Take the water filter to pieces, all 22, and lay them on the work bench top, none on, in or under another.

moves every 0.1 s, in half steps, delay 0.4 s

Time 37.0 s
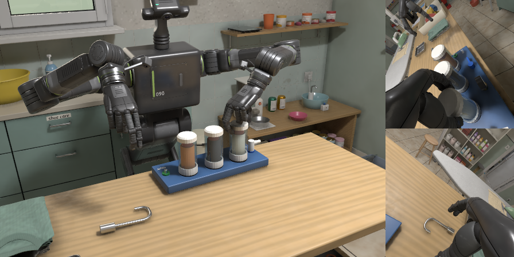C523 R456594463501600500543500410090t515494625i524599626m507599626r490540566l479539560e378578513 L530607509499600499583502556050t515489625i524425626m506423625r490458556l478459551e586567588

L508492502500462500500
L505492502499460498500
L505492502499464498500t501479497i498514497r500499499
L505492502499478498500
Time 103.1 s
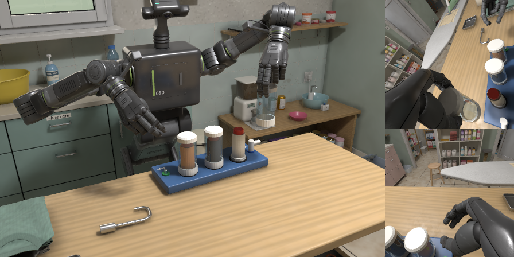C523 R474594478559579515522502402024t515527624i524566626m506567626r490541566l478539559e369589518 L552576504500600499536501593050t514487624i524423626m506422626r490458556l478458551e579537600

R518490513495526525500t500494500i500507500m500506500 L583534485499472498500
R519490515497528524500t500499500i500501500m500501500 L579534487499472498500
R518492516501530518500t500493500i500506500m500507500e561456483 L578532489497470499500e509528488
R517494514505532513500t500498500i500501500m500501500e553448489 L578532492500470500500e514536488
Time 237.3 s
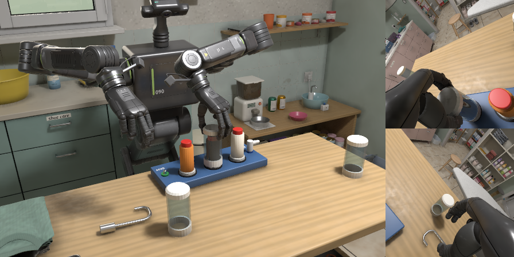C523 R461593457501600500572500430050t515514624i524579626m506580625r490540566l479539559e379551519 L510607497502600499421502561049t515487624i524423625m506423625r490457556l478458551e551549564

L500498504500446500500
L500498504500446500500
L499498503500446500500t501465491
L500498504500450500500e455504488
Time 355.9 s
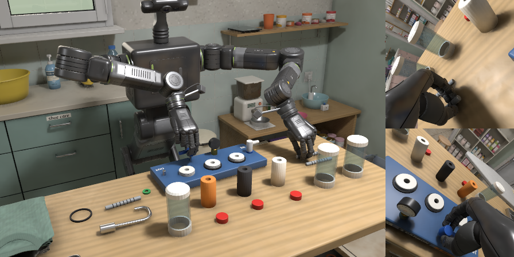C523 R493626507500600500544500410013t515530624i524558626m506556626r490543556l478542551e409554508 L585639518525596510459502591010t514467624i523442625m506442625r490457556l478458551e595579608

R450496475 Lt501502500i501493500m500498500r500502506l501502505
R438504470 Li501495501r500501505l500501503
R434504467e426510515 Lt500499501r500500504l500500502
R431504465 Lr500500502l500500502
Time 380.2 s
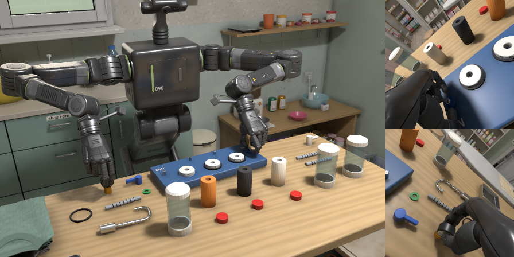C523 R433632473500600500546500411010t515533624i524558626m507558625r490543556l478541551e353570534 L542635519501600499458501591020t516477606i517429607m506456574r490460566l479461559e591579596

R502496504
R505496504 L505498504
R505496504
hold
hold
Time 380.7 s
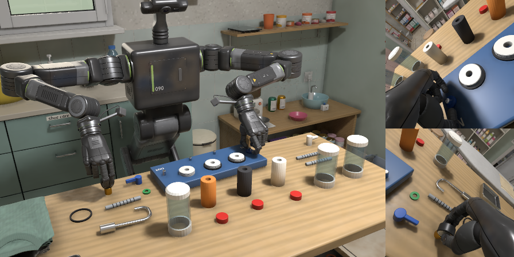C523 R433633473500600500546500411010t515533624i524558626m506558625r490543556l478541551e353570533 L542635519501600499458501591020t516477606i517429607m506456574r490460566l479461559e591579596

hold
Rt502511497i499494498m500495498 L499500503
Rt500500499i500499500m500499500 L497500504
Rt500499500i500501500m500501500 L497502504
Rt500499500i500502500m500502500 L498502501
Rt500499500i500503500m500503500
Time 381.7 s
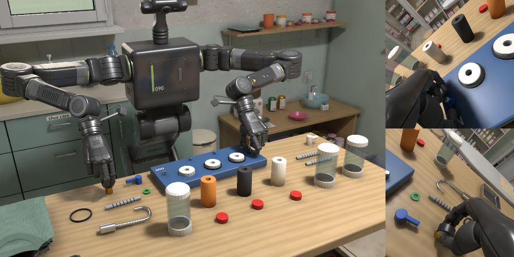C523 R433633473500600500546500411015t515530624i524559626m506560625r490543556l478542551e354570533 L542636520501600499458501591020t516477606i517429607m506456574r490460566l479461559e591580596

Rt500494500m500508500r500497504l501498503
Rt500496500r500499504l501499503 Li501505500
hold
Rr500500502l500500502 Lt500499500i500505500
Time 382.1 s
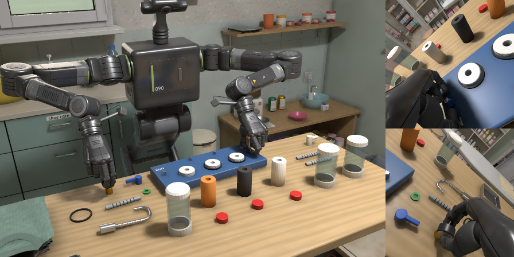C523 R433633473500600500546500411023t515527624i524564626m506564625r490543558l478541553e354570533 L542636520501600499458501591019t516476606i517429607m506456574r490460566l479461559e591580596

Rr500500502l500500502 Lt500498500i500505500
Lt500501500i500501500
Rr500500502l500500502 Lt500499499i500502499m500500499r500500499l500500499
Rr500499502 Lt501497498i501503498m500500497r500500497l500500497
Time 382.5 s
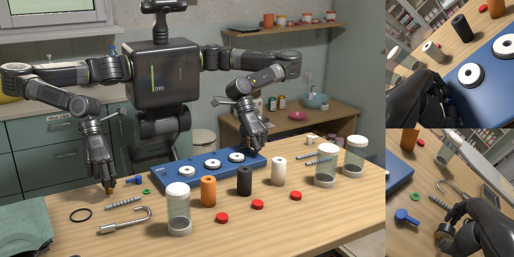C523 R433633473500600500546500411036t515521624i524572626m506572625r490541562l479540556e354570533 L542636520501600499458501591011t517472606i518436608m506457574r490460566l479461559e591580596

hold
Lt501496499i501505498m500500497r500500497
Lt499498500i500504499m500500497r500500497l501499498
Lt499499500m500500497l501499498
Lt499499499m500500497r500499498l500499498
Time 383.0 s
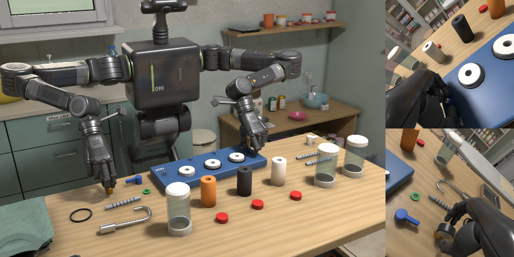C523 R433633473500600500546500411036t515521624i524572626m506572625r490541565l478540559e354570533 L542636519501600499458501591010t517472606i518437608m506457573r490460565l479460558e591580596

R501496502 Ll500500499
R501486502 L500496504t500498499
R501472502 L500492504t500499499
R500460504 L499486503
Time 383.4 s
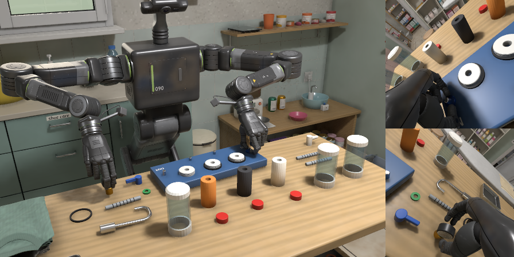C523 R433633473500600500546500411036t515521624i524572626m506572625r490540566l478540559e354570533 L541636520501600499458501591009t518471607i518437608m506456569r490460561l479460555e591580596

R500454504 L499482503m500500501
R503452505 L499480503
R507452505 L499478503
R521460509 L499478503
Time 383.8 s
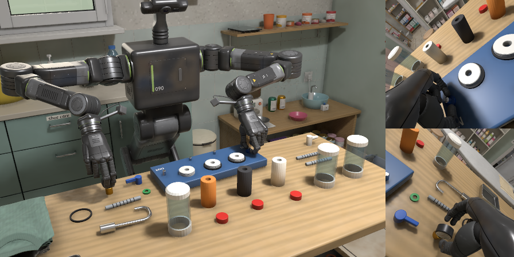C523 R433630473500600500546500411036t515521624i524572626m506572625r490540566l478540559e353570534 L542635520501600499458501591009t518471607i518437608m506456567r490459560l479460554e591580596

R534466513e518476483 L501480502
R542478514 L503486501
R542486514
R536492512
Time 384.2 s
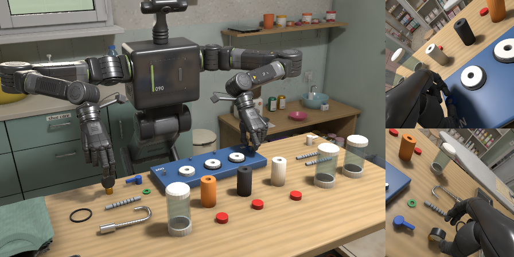C523 R434622474500600500546500411036t515521624i524572626m506572625r490540566l478540559e353568534 L541632520501600499458501591009t518471606i518437609m506457568r490459560l479460554e591578596

R528492510
R515494506
hold
hold
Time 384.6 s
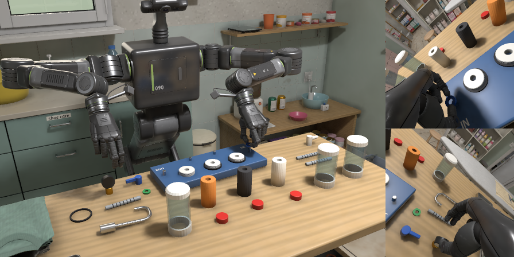C523 R441617476500600500546500411036t515521624i524572626m506572625r490540566l478540559e357564530 L541629520501600499458501591009t518471606i518437608m506457568r490459560l479460554e591577596

hold
hold
Rt500497501i499505501m500496498
Rt500487502i497516502m499483487
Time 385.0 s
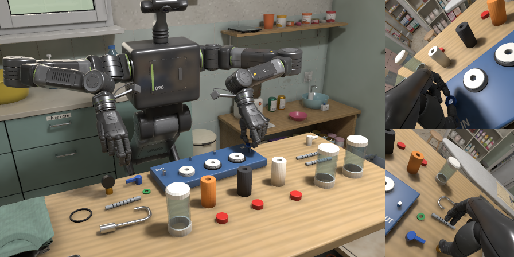C523 R445616477500600500546500411036t515521624i524572626m506572625r490540566l478540559e360563528 L541629520501600499458501591009t518471606i518437608m506457568r490459560l479460554e591577596

Rt500475500i494525500m499473469
Rt501473498i494525497m500476460
Rt501479497i494518496m501488466
hold
Rt500495499m500499492
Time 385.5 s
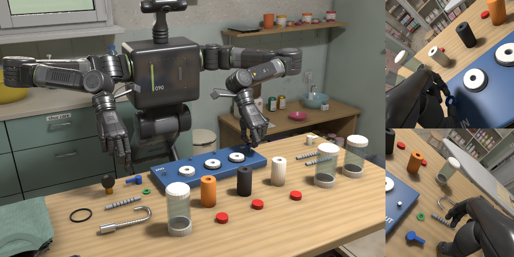C523 R445616477500600500546500411043t514514626i522583628m506561618r490540566l478540559e360563528 L542629519501600499458501591009t518471606i518437608m506457568r490459560l479460554e591577596

Rm500500495
R504498503t500502501i500498501 L502498504
R515498506500498500500t500504501i500496501 L513500507
R528500510t500506502i500494502m500500497r500500498l501500498 L526500511500502500500
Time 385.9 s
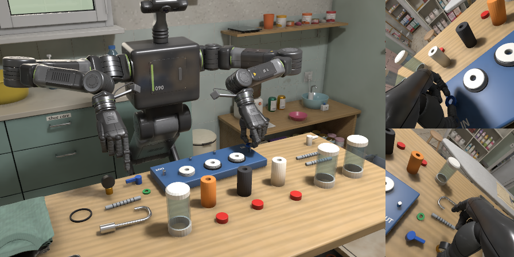C523 R445616477500600500546500411071t515489623i515605624m506543578r490540566l478540559e360563528 L542629519501600499458501591009t518471606i518437608m506457568r490459560l479460554e591577596

R543502516500496500500t500504501i500498501m500501500r499500500l501499500e526482481 L538500511500504500500
R552502520500494500500t500503501i499500500 L545498512e517498539
R563500523500494500500t500506501i500496501m500500499r500501499l500500499 L547500511498504501500
R570496524499494498500t500503500i500498500m500500501r500501501l500500501 L547498511498504501500
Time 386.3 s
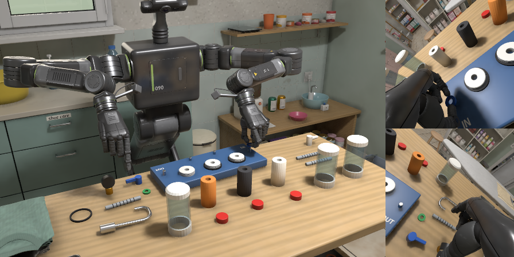C523 R446616477500600500547500412067t515490624i515601625m506543574r490540566l478540559e360562528 L543630520502600499459501591009t518471606i518437608m506457568r490459560l479460554e591577597

R572502524500494500500 L544506510500504500500
R571502523500494500500t500502499i500498499m500500501 L541508508500504500500
R572504524500492500500t500506499i500493498 L532522505500504500500
R573504526499492498500i500490494 L523532504500504500500
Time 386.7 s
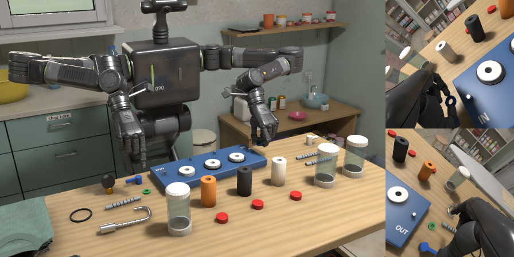C523 R457617481500600500550500413059t515497625i515597626m506544573r490540565l479539558e367558523 L552630522501600499461502592009t518471606i518437608m506457568r490459560l479460554e594577605

R573504526499492498500t500505498i500493495e568484474 L511540503
R576504527500494500500t500504495i500497494 L504538503
R576502527500494500500t500505496i500500501 L499532503
R577508529500492500500t500505501i500496500m500500498r500500498l500500498 L499526503
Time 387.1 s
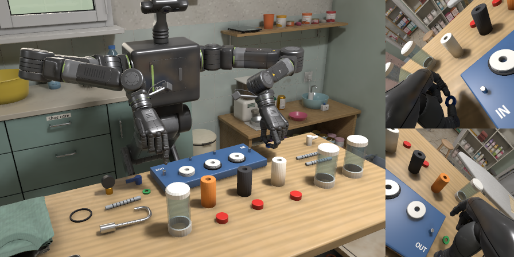C523 R472618485500600500554500416051t516501624i515591625m506544574r490541566l479539560e379555516 L559633523501600499464501593009t518471606i518437608m506457568r490459560l479460554e596578611

R578502526499492498500t500500499i500500498m501500500r500499500l501500500 L498514501
R576500527499494498500t500501498i500500499m500500501l501500500e577492490 L499508503
R575504525499494498500t500505497i500498501m500500499r500500499l500500499 L497504504
R572512524500494500500t499500498i499500500m499500500r500501500l500500501 L499502503
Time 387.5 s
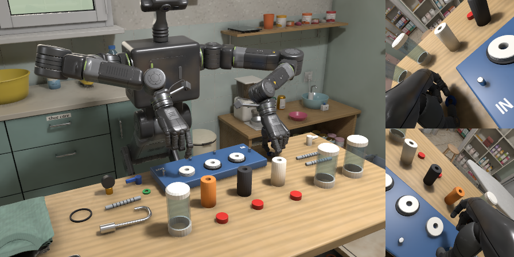C523 R488619490500600500558501419042t516507620i515586621m506544574r490541566l479539560e394552511 L560641523501600499464501593009t518471606i518437608m506457568r490459560l479460554e596581612

R559526520500494500500t499502500i500496498m500500499r500501499l500500499 L498500501
R541540516499496498500t500502500i501496498m500500497r500500497l500500498
R518546508499498498500i501496499r500500497l501500497
R504542503t500497498i500504499m500500502r500500501l500500501
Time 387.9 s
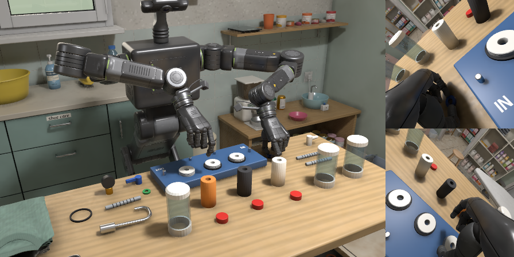C523 R504621495500600500562500422038t516511619i515584620m506544574r490540565l479539559e409552509 L560643523501600499464501593009t518471607i518437608m506457568r490459560l479460554e596583612

R495532498m500500503r500500502l500500502 Lt499498499i501504498
R496520500i499505500 Li501505498m500499499r500499499
R497508499r500500501l500500501 Lm500499498r500499498l500500499
Rr500500501 Lt499497499
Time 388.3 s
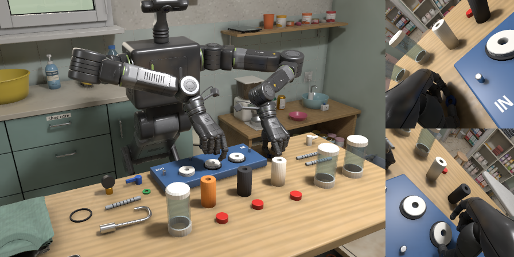C523 R511629498500600500564500423034t515513619i516580618m506544571r490540563l479539557e419556508 L561643523501600499464501593009t518471606i518437608m506457568r490459560l479460554e596583612

Li501505497m500500498r499499498l500499498
hold
hold
hold
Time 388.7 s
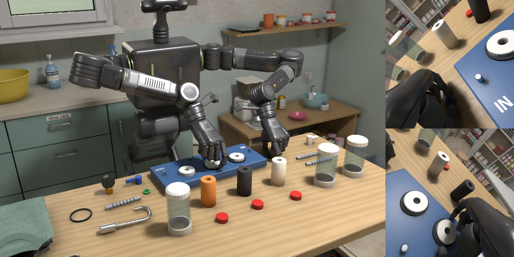C523 R511633497500600500564500423041t515508617i515585618m506544574r490540565l478539559e420559507 L561643523501600499464501593010t518471607i518437608m506456567r490458559l478460554e596583612

hold
R496498500
hold
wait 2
R496500502t500502500i500498500 Lt499499499i500503499
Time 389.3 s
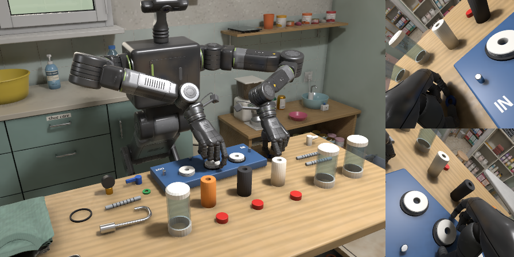C523 R511633497500600500564500423041t515508617i515585618m506544574r490540566l478539559e420559507 L560643523501600499464501593010t517471607i518437608m506456565r490458558l478459552e596583612

R496502502t500506500i500494500m500500498r500500498l501501499 Lt501500500i500501500
R496506502t500502499i500499500m500500501r499500500l501500500 Lt500501500i500499500
R498506501t500503500i500497500m500500499r500500499l500500499 Lt500502500i500498500
R498506501t501503500i501497500m500500497r500500497l500500497 Lt500503500i500497500
R496504502t500498498i500501497m500500501r500500501l500500501 Lt500504500i500496500
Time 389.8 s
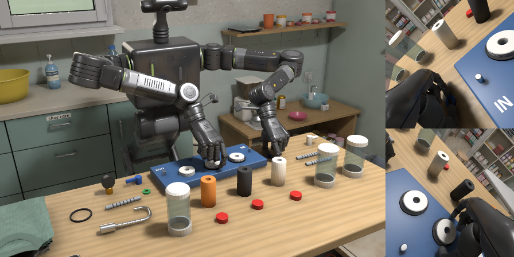C523 R511633497500600500564500423041t515508617i515585618m506544574r490540566l478539559e419559507 L561643523501600499464501593010t517471607i518437608m506456565r490458558l478459552e596583612

R496504502t500499498i500503500m500500501l500500501 Lt499506501i499493500m500501503r500501502l500500502
R496506502t500501500i500499500m500500501r500500501l500500501 Lt499504500m500500506r500501505l500500503
R498504501t500504499i501496499m500500497r500500497l501500497 Lm500500506r500500504l501502505
R498506501 Lm500500505r500500504l500501503
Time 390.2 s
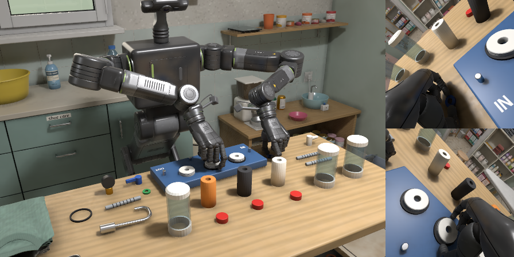C523 R511634497500600500564500423035t515513617i515581618m506544573r490540564l479539558e419560507 L561643523501600499464501593012t517473607i518435608m506456565r490458558l478459552e596583612

R498508501t500503499m500500497r500500497l501501497 Lm500500503
R499508503m500500497r500500497l501501498 Lm500500502r500500502l500500502
R497508504m500500497l500500498 Lr500500502
Rt501503499i500498499m500500497r500500497l500500498 Lm500500501
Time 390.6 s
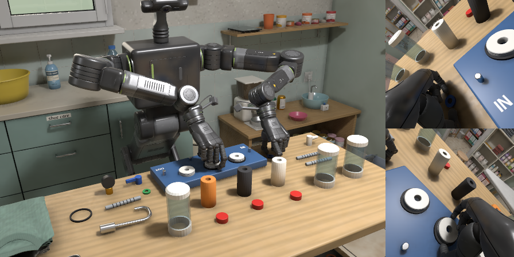C523 R511635498501600500564499423035t515512616i515581617m506544573r490540565l478539558e419560506 L560643523501600499464501593021t517478607i517428608m506456570r490459562l478459555e596583612

R496508502m500500497r500501498l500501498 Lr500501501
Ll501501501
Lr500501501
Ri500497499m500501498r500501499l500501499
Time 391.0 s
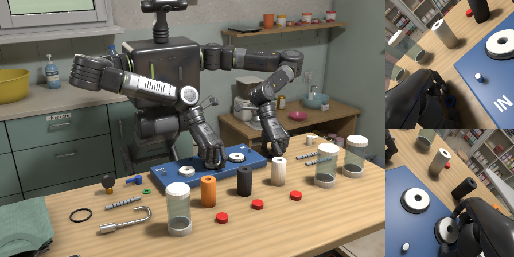C523 R511635497501600500564499423033t514513614i516580615m506544569r490540561l479540555e420560506 L560643523501600499464501593021t517478607i517428608m506456573r490459564l478460558e596583612

hold
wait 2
Rt501503499r500501499
L496498500
hold
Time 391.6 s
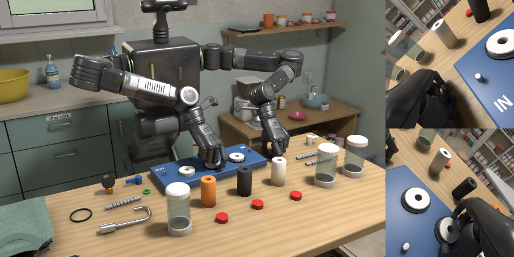C523 R511636498501600500564500423033t515514613i515579614m506545564r490541558l478542552e420560506 L561643523501600499464501593021t517478607i517428608m506456574r490460566l479461560e596583612

hold
L497498499
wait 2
L498494501
R496500502 L498488501
L498482501
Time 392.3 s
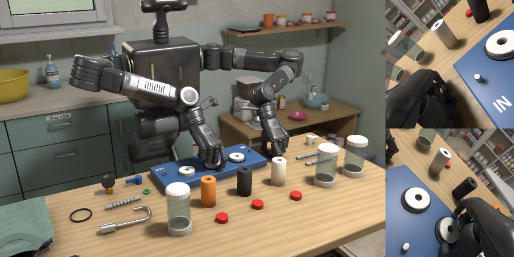C523 R511636497501600500564499423033t515514612i515579613m506545564r490542557l478542552e420561506 L560643523501600499464501593021t517478607i517428608m506456574r490460566l479461560e596583612

R497496499 L498480501
R496494500i500497499 L496474502500502500500
R496492502i501497499 L496468502
R496488502 L498464501e502480499
R498484501t500502499e502488504 L497464499
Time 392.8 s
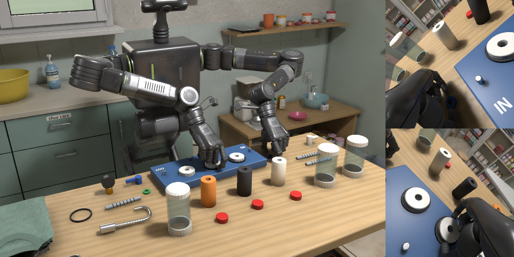C523 R511636498501600500564499423033t515514612i515579613m506545564r490542557l478542552e420560506 L560642523501600499464501593021t517478607i517428608m506456574r490460566l479461560e596582612

R498484501i500498499 L497464499e501484497
R500480500e502484504 L496464500
R496490502 L497480504
R499476498 L500470500
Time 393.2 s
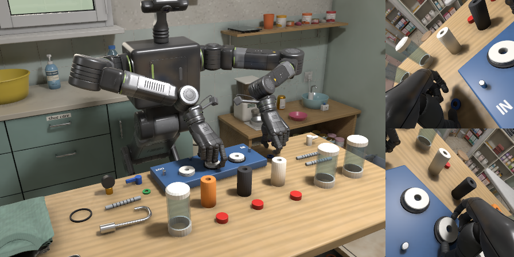C523 R510635497500600500564500423031t516515612i515579613m506545564r490542557l478542552e419560506 L560636523501600499465501594021t517478607i517428608m506456574r490460566l479461560e597580612

R495482503i500499499 L499484503
R495482503 L498486501
Rt501501496i501500496m500499510r500498509l501497508
hold
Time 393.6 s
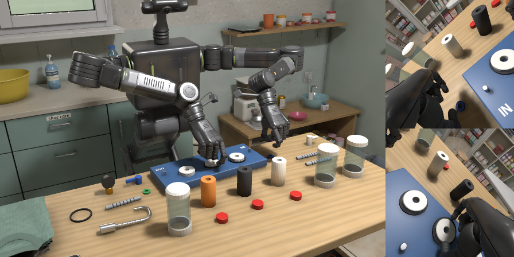C523 R511631497500600500564500423029t515517611i515577612m506545564r490542557l478542552e419557507 L560630523501600499465502594021t517478607i517428608m506456574r490460566l479461560e597577612

Ri500500497
Rt500501498i500497499l500500502
Rt500505499i500495500
Ri501495500
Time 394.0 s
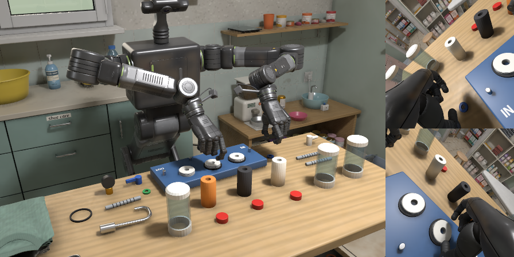C523 R510629498500600500564500423028t516517610i516576611m506544566r490542559l479541553e418556507 L560627523501600499465501594021t517478607i517428608m506456574r490460566l479461560e597576612

Ri501495500
Ri501495500
Ri500495500
Rt500496500i500495500
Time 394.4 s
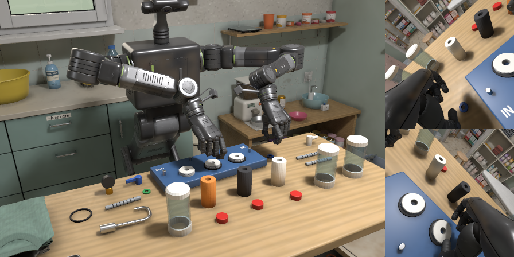C523 R510629497500600500564500423024t516519607i516574608m506544574r490540566l479539560e418556507 L560628523501600499465501594021t517478607i517428608m506456574r490460566l479461560e597576612

Ri500495500
Ri501495500
Ri501495500
Rt501504500i500502500
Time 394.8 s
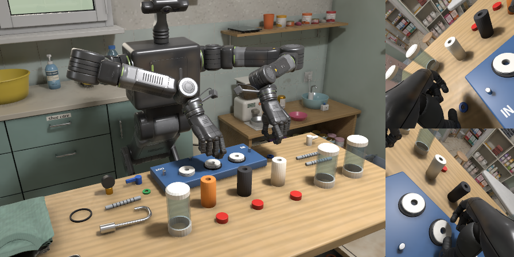C523 R510629497500600500564500423017t516523606i517568608m506544574r490540566l479539560e418556507 L560628523501600499465501594021t517478607i517428608m506456574r490460566l479461560e597576612

Rt500499500i498514499
R498496501t499492505i497520504
Rt498487511i497519510
hold
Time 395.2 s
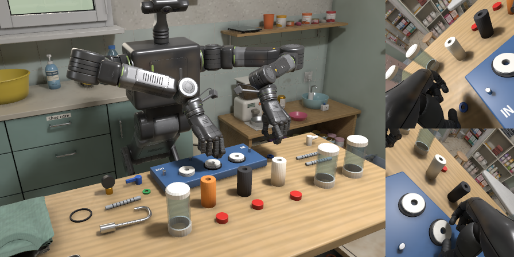C523 R510629497500600500564500423018t516519606i518562608m506544574r490540566l479539560e418556507 L560628523501600499465501594021t517478607i517428608m506456574r490460566l479461560e597576612

Ri500505505
hold
R498500501
R500502500
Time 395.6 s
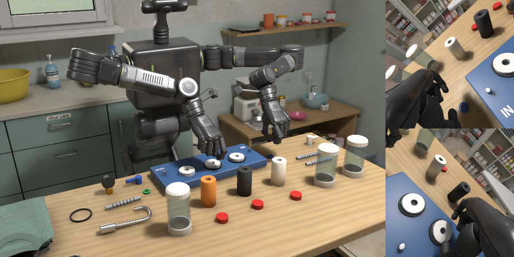C523 R510628497500600500564500423033t516514611i515580613m506544574r490540566l479539560e418556507 L560628523501600499465501594021t517478607i517428608m506456574r490460566l479461560e597576612

R500506500
R498510501
R498512501
R496514502
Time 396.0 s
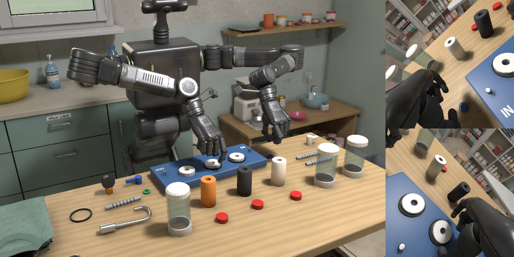C523 R510629497500600500564500423041t515508618i515585618m506544574r490540566l479539560e418556507 L560628523501600499465501594021t517478607i517428608m506456574r490460566l479461560e597576612

R497512499
R496508500t500501498i500498498
R497504499t500502500i500497500
R496504502t500500499i500499499
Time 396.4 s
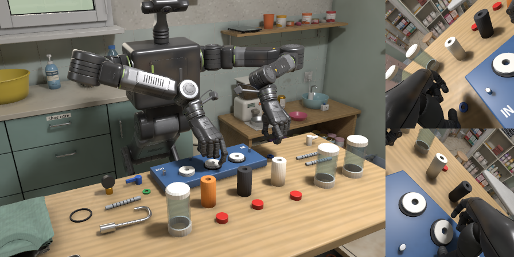C523 R511631497500600500564500423041t515509618i515585618m506544574r490540566l479539560e419557507 L560628523501600499465501594021t517478607i517428608m506456574r490460566l479461560e597576612

R498506501t500501500i500499500
R497506504t500505499i500496499m500500498r500500498l500501498
R498506501t500507499i500494499m500500497r500500497l500500497
R498504501t500499500i500501500m500500501r499500500l499500500
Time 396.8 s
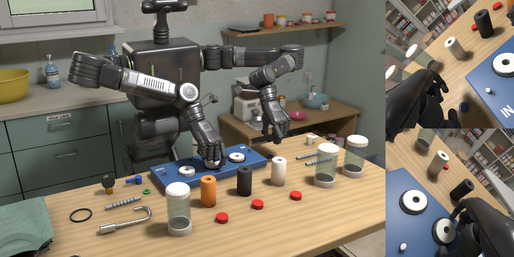C523 R510633497500600500564500423039t515509616i515583617m506544574r490540566l479539560e419558507 L560628523501600499465501594021t517478607i517428608m506456574r490460566l479461560e597576612

R497504499t500500499i500500499m500500501r499500500l500500501
R496504502t500501500i500499500m500500498r500501498l500501498
R496506502t500503499i500497499r500500497
R498506501
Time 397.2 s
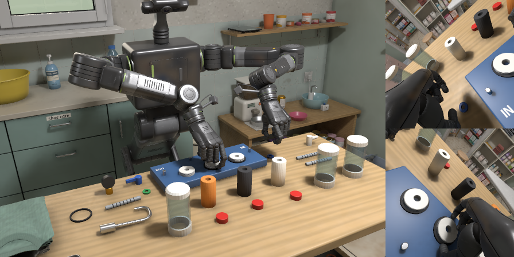C523 R510634497500600500564500423033t515513616i515580616m506544572r490540565l479539558e419559507 L560628523501600499465501594021t517478607i517428608m506456574r490460566l479461560e597576612

R497508499m500500497r500500497l500501498
R498510501i501498499m500500497l500501498
Rt501503500m500500497r500501497l500501498
R496510502t501503500m500500497l500500498
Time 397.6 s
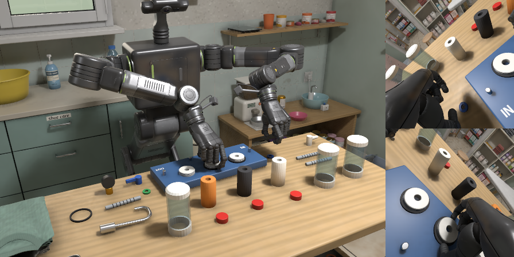C523 R510635497500600500564500423034t515513615i515579616m506544571r490541563l479540557e420560507 L560628523501600499465501594021t517478607i517428608m506456574r490460566l479461560e597576612

Rt501503499i500498499
R496508502r500501499
R498506501i500498499
Rt501504500i500498499
hold
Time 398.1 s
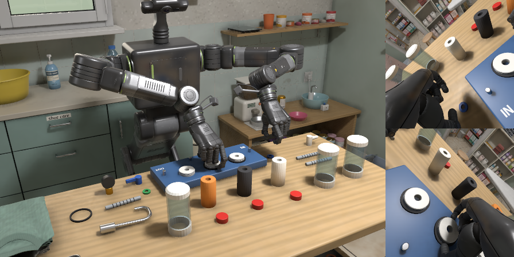C523 R511635497500600500564500423034t514513614i516579614m506544567r490541559l478541554e420560506 L560628523501600499465501594021t517478607i517428608m506456574r490460566l479461560e597576612

R496504502
Rt501504499
Ri501498499
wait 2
R498502501i500497499
R501502502
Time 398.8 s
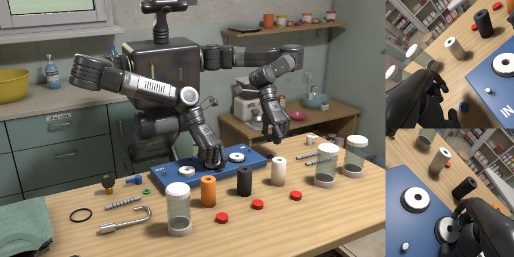C523 R511636497500600500564500423033t515513613i515579613m506544565r490542558l478541553e420560506 L560628523501600499465501594021t517478607i517428608m506456574r490460566l479461560e597576612

R501500502
Rt501504499
R498498501
R499496503
R499494503
